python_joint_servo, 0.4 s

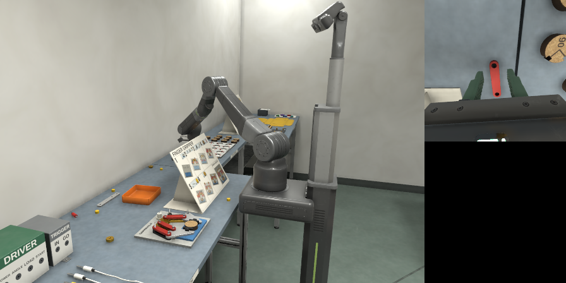R joints 30 64 62 0 54 -35, 568 -373 47, 0 0 -100, 7 -100 0, 42. Torso joints 534. Base. Camera -121 1335 644, 31 -92 -24, -95 -32 0
arm.servo_j([0.530, 1.121, 1.086, 0.002, 0.936, -0.605])
arm.gripper.move(0.042)
torso.move(0.534)
base.move(0.000, 0.000, 0.000)

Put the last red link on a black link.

arm.servo_j([0.528, 1.119, 1.093, 0.001, 0.933, -0.601])
